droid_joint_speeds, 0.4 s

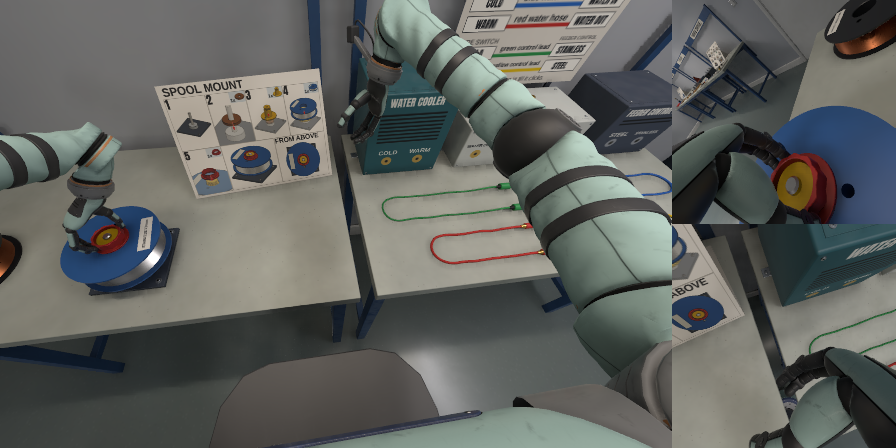R joints 81 34 -45 55 129 -127 146, 588 -108 265, -32 72 -62, 24 -57 -79, 50, tips 13 8 105, 20 71 105, 5 71 106. L joints 85 61 -106 68 -122 116 -58, 482 444 120, 0 0 -100, 76 -64 0, 52, tips 13 -6 105, 20 -71 106, 5 -71 105. Torso joints 274. Base. Camera 118 -10 610, 56 -9 -83, -14 -99 1

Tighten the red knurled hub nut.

[0.00, 0.00, 0.00, 0.00, 0.00, 0.00, 0.00, 0.39, 0.000, 0.000, 0.000, 0.000, 0.000, 0.000, 0.000, 0.000, 0.000, 0.15, 0.44, -0.20, 1.06, -0.67, -0.89, -0.50, 0.53, 0.000, 0.000, 0.000, 0.000, 0.000, 0.000, 0.000, 0.000, 0.000, 0.000, 0.000, 0.000, 0.000]
